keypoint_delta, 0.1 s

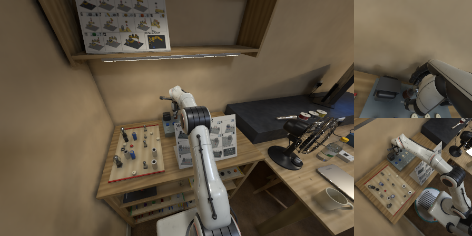R -15 614 875, -3 100 -1, 13 1 99, 51, tips 21 30 176, 33 103 178, 9 103 178, -14 58 89, -31 56 80. Base. Camera 1545, 0 61 79, 100 0 0

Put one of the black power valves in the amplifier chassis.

R500499500t500500500i500500500m500499500r500500503l500500502 B500500500
